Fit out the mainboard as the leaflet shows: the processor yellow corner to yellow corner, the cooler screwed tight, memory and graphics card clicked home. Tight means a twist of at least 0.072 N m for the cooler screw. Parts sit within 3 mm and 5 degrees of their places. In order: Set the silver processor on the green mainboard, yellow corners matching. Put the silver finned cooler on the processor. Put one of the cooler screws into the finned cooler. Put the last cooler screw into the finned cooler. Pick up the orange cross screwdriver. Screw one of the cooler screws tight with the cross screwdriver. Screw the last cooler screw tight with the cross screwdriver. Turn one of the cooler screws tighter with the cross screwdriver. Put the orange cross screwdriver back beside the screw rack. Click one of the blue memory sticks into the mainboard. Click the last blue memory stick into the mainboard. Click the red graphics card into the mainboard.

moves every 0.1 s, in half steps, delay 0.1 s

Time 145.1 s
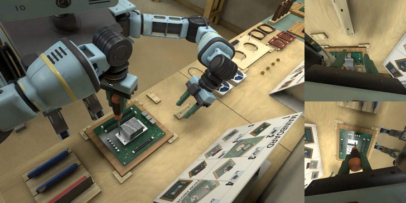C548 R482629357501600502405501532029e420594314 L538658380450584481536500407052e557622467

R500498500500394500500e496484505
R498500501500394500500e499492503
R500498500500394500500e501496502
R500502500500396500500e502496503
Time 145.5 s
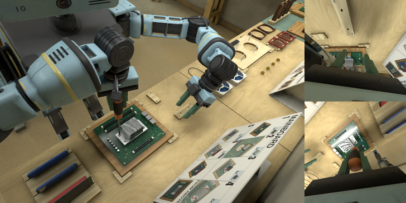C548 R482628358500600502410501456029e420592314 L539658380450584481536500407052e557622467

R502500499500396500500e501492504
R500498500500406500500e499490506
R500498500500426500500
R498500501500452500500
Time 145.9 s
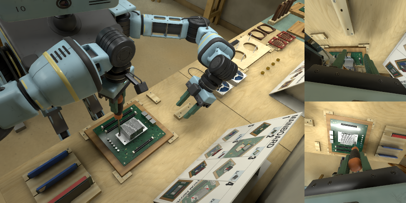C548 R482629358498600502464501407029e420591315 L539658380450584481536500407052e557622467

R498504501
R498508501
R500508500500500500500
R502508499
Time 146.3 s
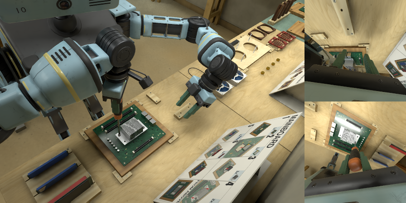C548 R482629358498600501485501401029e421593315 L539658380450584481536500407052e557623467

R501506497
R502506499
R500504500
hold
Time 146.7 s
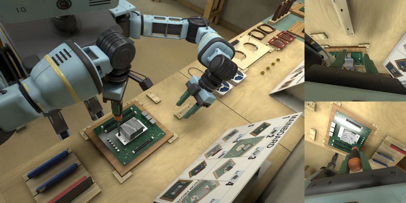C548 R482630358498600501485501401029e421593315 L538658380450584481536500407052e557623467

hold
hold
R500504500500522500500e496490501
R500504500500546500500
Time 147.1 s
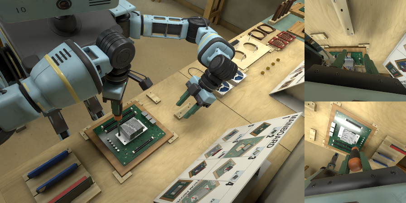C548 R482630358498600501483501401029e421593315 L538658380450584481536500407052e557623467

R500506500500574500500
R500506500500594500500
R502506499500604500500e486474504
R502504499500608500500
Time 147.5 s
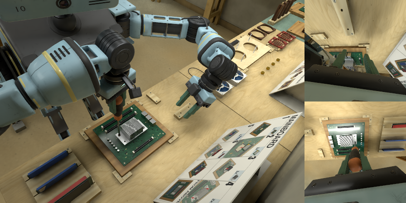C548 R482630358499600502432501427029e419590315 L538658380450584481536500407052e557622467

R500506500500608500500
R500506500499606498500e486472507
R500504500498606501500
R502504499498608501500
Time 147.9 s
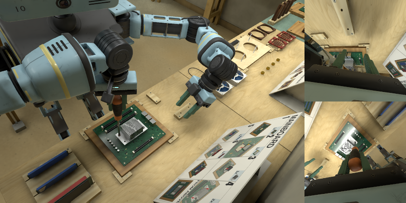C548 R482630358501600503400501496029e416584316 L538658380450584481536500407052e557622467

R502504499498608501500e488466515
R502504499499608498500
R500504500497606499500
R500504500497606499500e490464521
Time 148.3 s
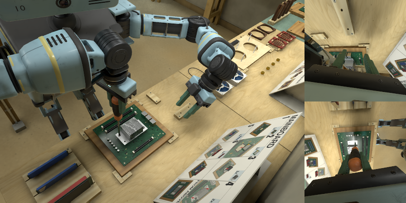C548 R482630357502600502427500569029e414577319 L538658380450584481536500407052e557622467

R502504499498604501500
R501504497500602500500e494482513
R501504497500602500500e501496504
R501504497498602501500e503500501
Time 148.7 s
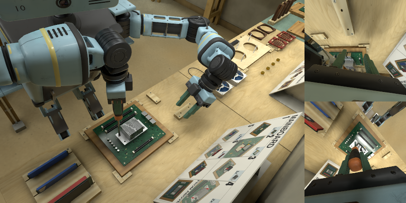C548 R482630357502600500495500600029e412571323 L538658380450584481536500407052e557622467

R502504499498602501500e506504501
R502504499497602499500e504504499
R500504500497602499500e506506498
R501504497500604500500e507510496
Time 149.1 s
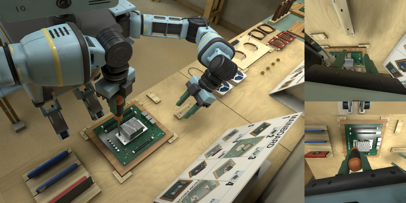C548 R482630358501600498564500576029e413572323 L538658380450584481536500407052e557622467

R501504497500606500500e507514493
R501504497500606500500e506506498
R500504500497590499500e504504499
R500504500497568499500e507514493
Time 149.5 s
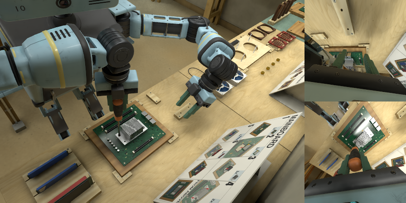C548 R482630357499600498599501510029e414573322 L538658380450584481536500407052e557622467

R500500500500540500500e508520490
R502496499500516500500e506518491
R502492499
R500488500
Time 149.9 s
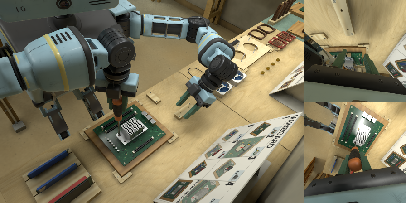C548 R482630358499600498599501485029e415577321 L539658380450584481536500407052e557622467

R497490499499484498500
R497494499500462500500
R500498500500436500500
R501500502500412500500
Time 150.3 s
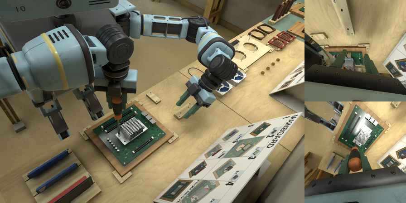C548 R482628357500600497600501504029e415577320 L538658380450584481536500407052e557622467

R500500500500398500500
R500500500500394500500e507522488
R500500500500394500500e504516492
R501500502500396500500
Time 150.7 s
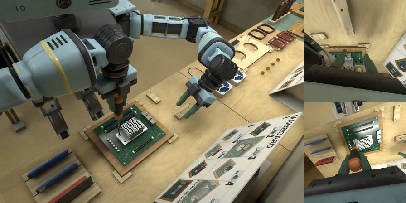C548 R482628357502600498570501571029e417583317 L539658380450584481536500407052e557622467

R501502502500396500500
R500500500500394500500
R500500500500394500500e507524493
R500500500500394500500
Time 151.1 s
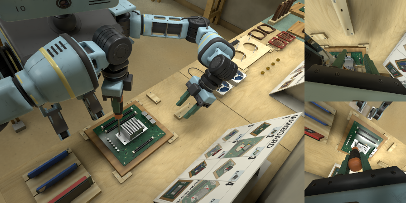C548 R482629357503600499499501600029e418588315 L539658380450584481536500407052e557622467

R500500500500394500500
R500500500500394500500
R500500500500396500500e502502499
R500500500500396500500e498494501
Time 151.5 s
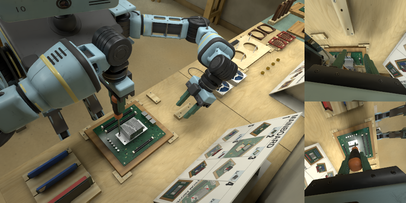C548 R482629357502600502429501570029e420594314 L539658380450584481536500407052e557622467

R500498500500394500500e501500502
R500500500500394500500e501500502
R500498500500394500500e501494502
R498500501500394500500e499490503
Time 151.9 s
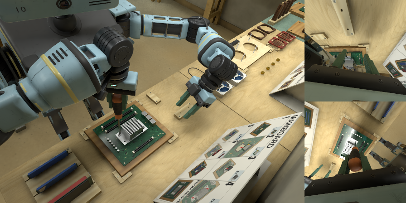C548 R482628357501600503400501500029e420594314 L539658380450584481536500407052e557622467

R498500501500394500500
R499500498500394500500e499496503
R502500499500394500500e501492504
R500500500500396500500e499486506
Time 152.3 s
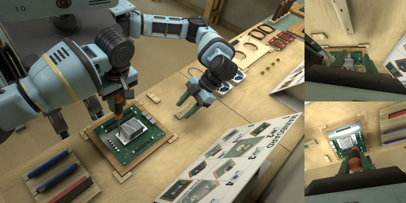C548 R482629357499600502429501429029e420593314 L539658380450584481536501407052e557622467

R498500501500410500500
R498500501500430500500e499494503
R500504500500458500500e497488502
R502504499
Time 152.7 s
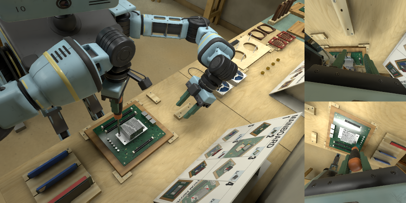C548 R482629358497600501482501402029e420591315 L539658380450584481536501407052e557622467

R502506499e497490502
R500508500500500500500
R500504500
R500508500
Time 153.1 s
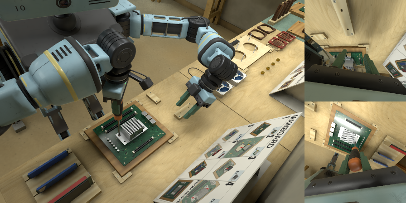C548 R482630358498600501485501401029e420589315 L539658380450584481536500407052e557622467

hold
R502506499
hold
hold
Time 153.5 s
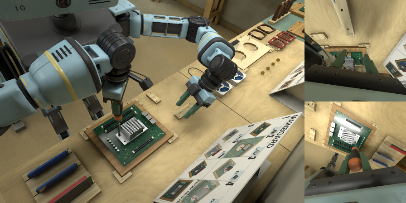C548 R482630358497600501485501401029e420590315 L538658380450584481536500407052e557622467

hold
R502504499499522498500
R501504502499546498500
R502504499499574498500
R502504499500596500500e486476504
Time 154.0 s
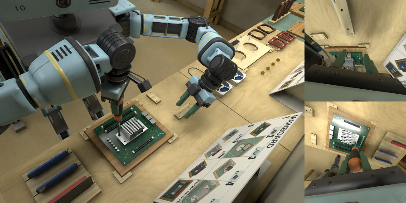C548 R482630358498600501469500405029e419589316 L538658380450584481536500407052e557622467

R502504499500606500500
R500504500499608498500
R500504500499608498500e484472508
R500504500499608498500
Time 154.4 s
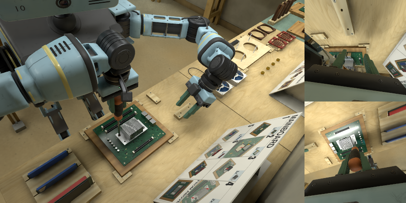C548 R482630358499600502414500450029e417584317 L538658380450584481536500407052e557622467

R502506499499606498500e487468513
R502506499500606500500
R502506499500608500500
R500506500497608499500e487464520
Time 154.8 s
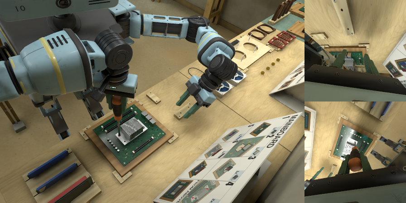C548 R482630357501600503403500525029e414577319 L538658380450584481536500407052e557622467

R500506500497608499500
R500506500499606498500e491464525
R500506500500604500500e496480515
R500506500500604500500e502496503
